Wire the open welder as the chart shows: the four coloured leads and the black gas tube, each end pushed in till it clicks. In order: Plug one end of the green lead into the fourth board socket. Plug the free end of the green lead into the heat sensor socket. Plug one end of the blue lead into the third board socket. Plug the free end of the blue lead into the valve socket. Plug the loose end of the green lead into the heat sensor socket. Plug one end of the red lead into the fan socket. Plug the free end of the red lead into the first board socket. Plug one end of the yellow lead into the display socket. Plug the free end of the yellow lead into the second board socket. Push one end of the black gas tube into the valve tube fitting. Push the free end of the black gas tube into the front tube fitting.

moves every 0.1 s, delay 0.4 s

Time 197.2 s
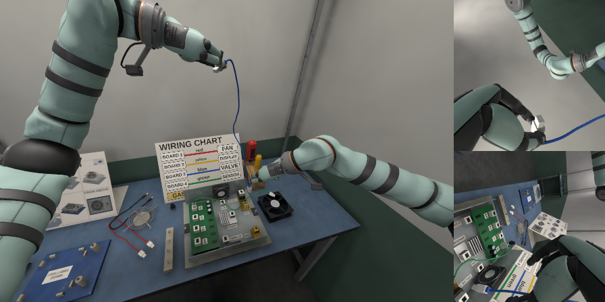C535 R528589339485583554404500474033t513508604i513571605m506536563e614562282 L497506342560541569424500565005t512474604i513450605m505462553e417541303

hold
hold
hold
hold
hold
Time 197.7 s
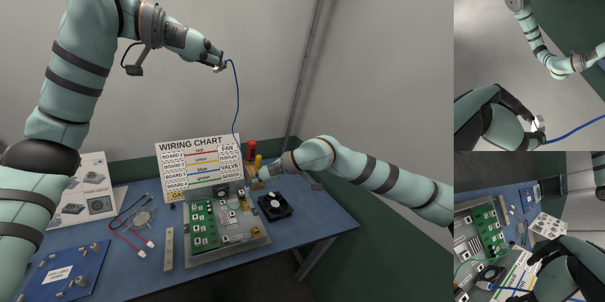C535 R528589339485583554404500474033t513508604i513571605m506536563e614562282 L497506342560541569424500565005t512474604i513450605m505462553e417541303

hold
hold
hold
R497504501500496500500
R495510505500492500500
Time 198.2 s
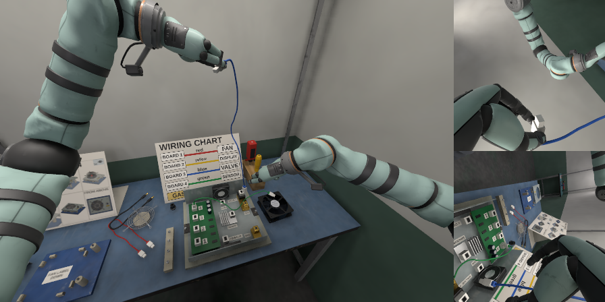C535 R528589339485583554404500474033t513508604i513571605m506536563e614562282 L497506342560541569424500565005t512474604i513450605m505462553e417541303

R494515509500488499500
R493518511500485498500
R493520511500484498500
R493519510500485498500
R493516508501487498500
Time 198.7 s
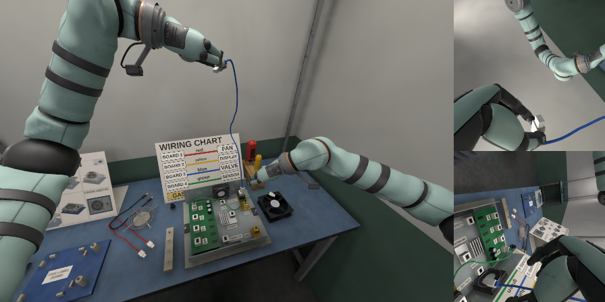C535 R526594342480583552407500463033t513508604i513571605m506536563e611565285 L497506343560541569424500565005t512474604i513450605m505462553e417541303

R494511505501490498500
R497505502500495499500
hold
hold
hold
